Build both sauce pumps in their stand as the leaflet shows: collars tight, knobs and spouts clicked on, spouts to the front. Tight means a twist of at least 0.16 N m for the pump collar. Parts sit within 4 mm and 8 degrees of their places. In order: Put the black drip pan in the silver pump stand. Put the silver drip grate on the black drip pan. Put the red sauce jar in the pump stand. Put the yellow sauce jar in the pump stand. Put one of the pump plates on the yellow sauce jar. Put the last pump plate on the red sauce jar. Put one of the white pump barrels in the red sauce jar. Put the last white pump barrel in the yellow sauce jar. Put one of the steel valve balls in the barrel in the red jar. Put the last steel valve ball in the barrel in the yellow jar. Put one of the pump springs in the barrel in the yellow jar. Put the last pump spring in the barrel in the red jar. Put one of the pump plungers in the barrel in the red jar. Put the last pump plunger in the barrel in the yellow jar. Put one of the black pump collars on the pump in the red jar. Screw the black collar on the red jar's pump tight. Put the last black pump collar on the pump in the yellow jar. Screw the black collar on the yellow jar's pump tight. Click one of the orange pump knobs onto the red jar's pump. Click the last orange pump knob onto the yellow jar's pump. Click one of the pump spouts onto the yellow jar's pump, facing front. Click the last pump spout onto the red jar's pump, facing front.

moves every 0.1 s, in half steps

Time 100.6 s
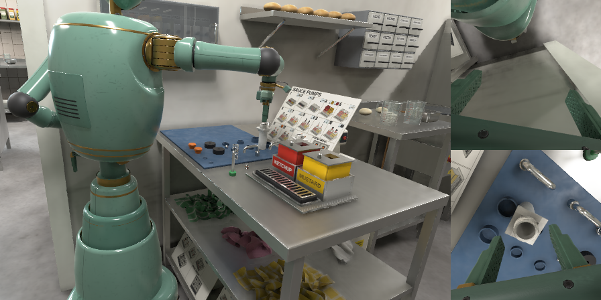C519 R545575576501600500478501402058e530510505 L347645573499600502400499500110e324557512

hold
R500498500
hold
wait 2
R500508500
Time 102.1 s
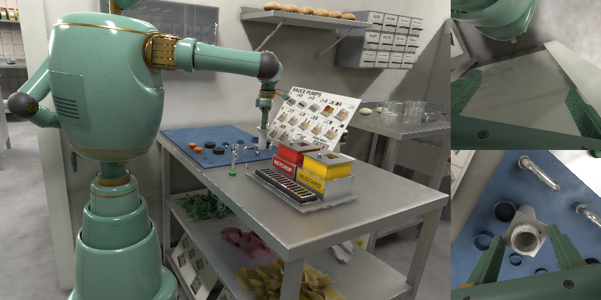C519 R544583576500600500478500402057e530514506 L347645573499600502400499500110e324557512

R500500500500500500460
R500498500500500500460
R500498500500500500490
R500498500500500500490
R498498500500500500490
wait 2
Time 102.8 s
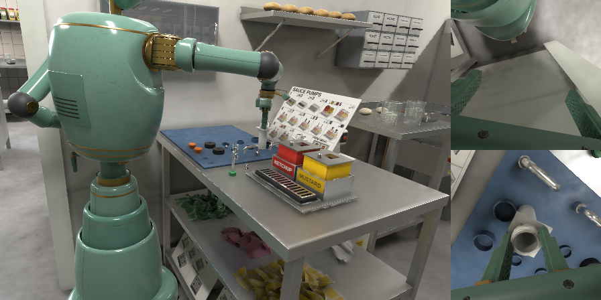C519 R544583576500600500478500402034e530514506 L347645573499600502400499500110e324557512

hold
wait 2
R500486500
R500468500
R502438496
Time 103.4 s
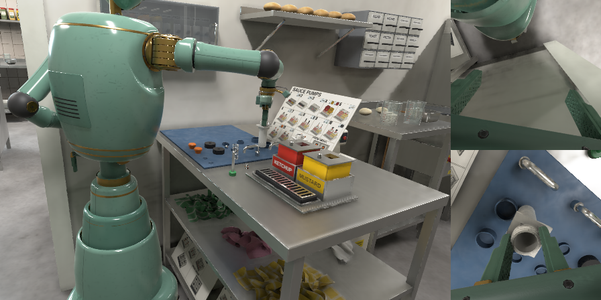C519 R544580576500600500478500402034e530513506 L347645573499600502400499500110e324557512

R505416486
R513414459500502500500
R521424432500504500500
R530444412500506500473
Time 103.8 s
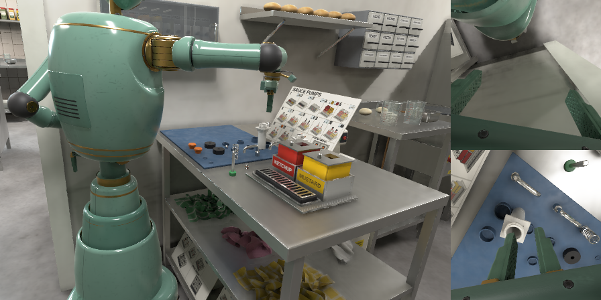C519 R548562566501600501477502403024e530507497 L347645573499600502400499500110e324557512

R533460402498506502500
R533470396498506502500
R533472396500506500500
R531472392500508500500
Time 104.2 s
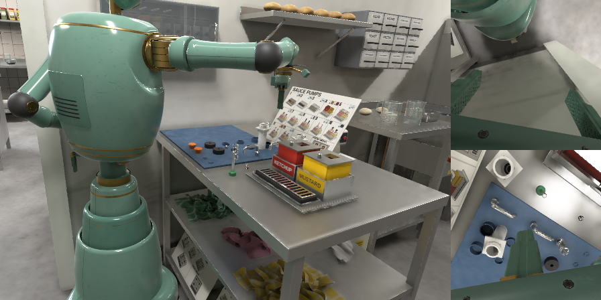C519 R555556545501600501472502404000e527506480 L347645573499600502400499500110e324557512

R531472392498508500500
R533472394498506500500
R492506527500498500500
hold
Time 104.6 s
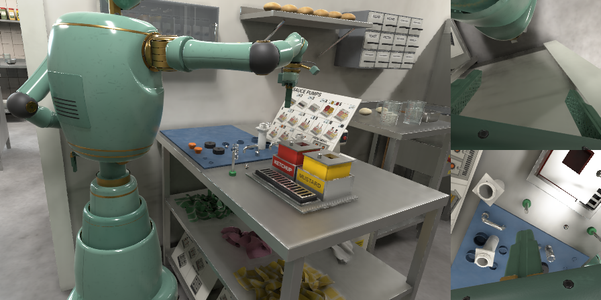C519 R557554539501600502471502404000e523506471 L346645573499600502400499500110e324557512

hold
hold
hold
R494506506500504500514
